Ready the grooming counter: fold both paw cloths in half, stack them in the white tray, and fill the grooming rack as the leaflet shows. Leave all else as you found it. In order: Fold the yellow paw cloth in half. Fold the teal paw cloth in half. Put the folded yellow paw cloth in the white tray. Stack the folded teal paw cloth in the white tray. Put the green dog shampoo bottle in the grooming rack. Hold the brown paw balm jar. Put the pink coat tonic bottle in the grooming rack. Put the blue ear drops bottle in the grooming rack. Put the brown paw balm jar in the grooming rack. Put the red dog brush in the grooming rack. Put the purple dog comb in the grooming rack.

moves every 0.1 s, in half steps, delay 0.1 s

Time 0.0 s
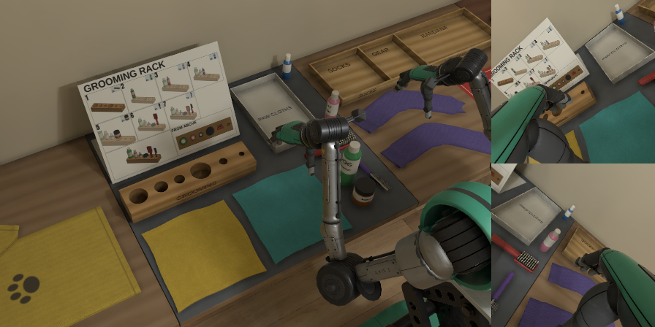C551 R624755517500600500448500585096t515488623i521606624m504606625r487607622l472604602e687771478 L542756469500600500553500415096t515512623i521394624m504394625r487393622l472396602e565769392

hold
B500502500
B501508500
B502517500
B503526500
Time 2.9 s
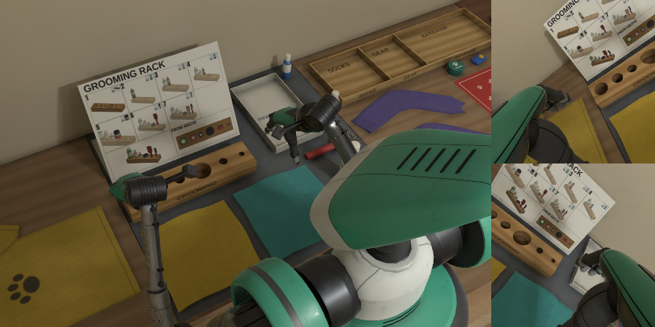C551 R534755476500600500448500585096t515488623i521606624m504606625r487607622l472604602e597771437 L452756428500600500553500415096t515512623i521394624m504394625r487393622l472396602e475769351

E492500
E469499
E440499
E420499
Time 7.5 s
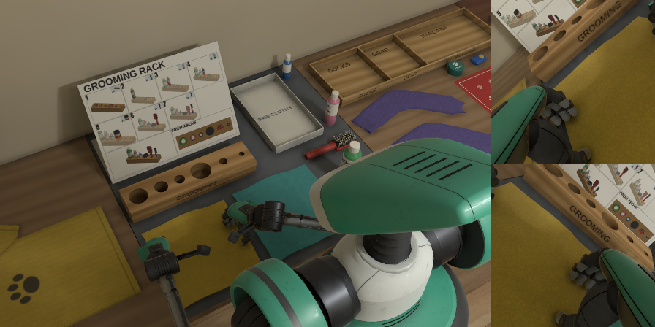C551 R506816450495600499441497580050t515514624i521579625m504579625r488580622l473582609e608779426 L461816425503600504537502407050t515486624i521421625m504421625r488420622l473418609e499780324

R499506502 L500506500t500500501
hold
Rt501501500
R500504500 L500506500
Lm500500501
hold
L500506500t500501500
hold
Rt502501500
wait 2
Rt501503500i500497500m500498500r500497500l500498500 Lt500498500i500503500m500502500r500503500l500503500
R499506502t501510499i500495499m500497499r500494500l500494500 Lt501491499i500505500m500503499r500507500l500507500
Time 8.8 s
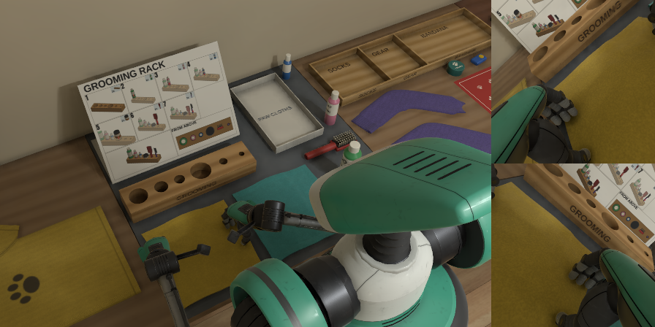C551 R506816450495600500441497580050t515514624i521579625m504579625r488580622l473582609e608779426 L461816425503600504537502407050t515486625i521421625m504421626r488420622l473418609e499780324

R499506502498500499500t502523497i500489499m500494499r500494500l500494500 L500504500t501480497i500510499m500506499
Rt504538490i500482497m500490498l500495500 L500506500498500499500t503465490i500517496m500511497r500505500l500505500
R501504503498502499500t505545484i500479495m500487497r500496500l500496500 Lt504458484i500522494m500514496r500504500l500504500
Ri499481495m500485497r500493500l500493500 Lt503472488m500514497r500507500l500506500
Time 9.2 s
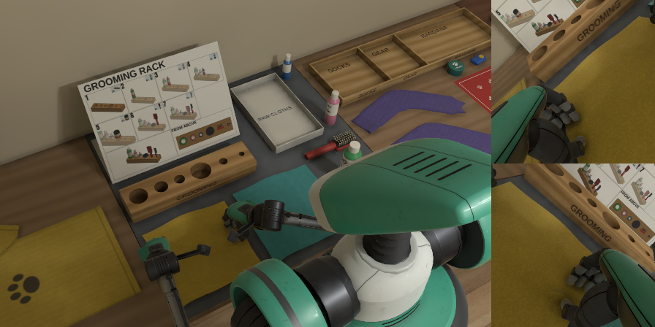C551 R506816450495600499441498580015t517539620i521565624m504573624r488574622l473576609e608779426 L461816425504600503537502407016t516462620i521434623m504427624r488427622l472425609e499780324

R501504498t500509497i499490498r500491500l500491500 Lt498524507i500490503m500498502r499500500l500499500
Rt500501501i499492499m500494500r500491500l500492500 L501502498i500486504m500493504r500498500l500498500
R501498498t499498502i500493499m500497501r500492500l500493500 L501500498t498528509i500484504m500491504
R502500501t500499501i500492498m500496500r500494500l500495500 L499500502t499513503i500487502m500491503
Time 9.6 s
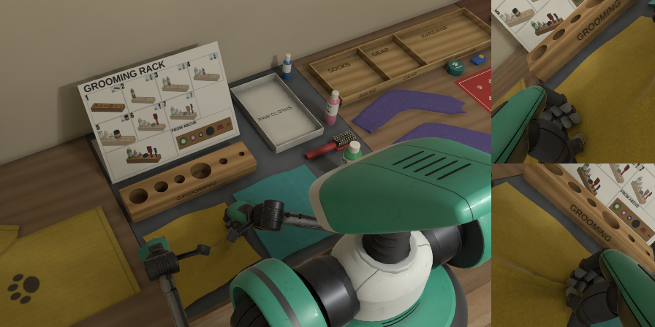C551 R506816450495600499441498581001t517547618i520563624m504563623r488564622l472565609e608779426 L461816425504600503537502407027t516473623i521430625m504432624r488428622l472426609e499780324

Rt500501501i500492498r500496500l500496500 Lt499508502m500492503
Ri500492498m500496499r500497500l500497500 Lt499507501i500494501m500492502
Rt500503500 Lt499507501
Rt499499501i500494498m500498500r500498500l500498500 Li500499500
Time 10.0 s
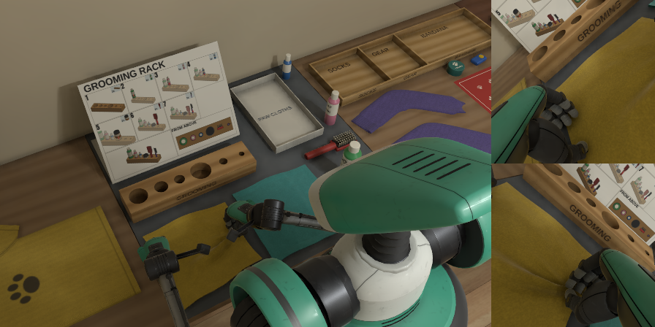C551 R506816450495600498441499581000t517546619i521562625m504561624r488559622l472561609e608779426 L461816425504600503537502407035t515476624i521423626m504429626r488427622l472426609e499780324

Rt500503499i500491497m500497499 Lt500499500i500504499m500502500r500504500l500504500
R500504500t501514493i500485495m501493498 Lt500496500i500508499m500504500r500505500
Rt502516492i499484495r500499500l500499500 Li500506500m500504500
R500506500 Li500506500
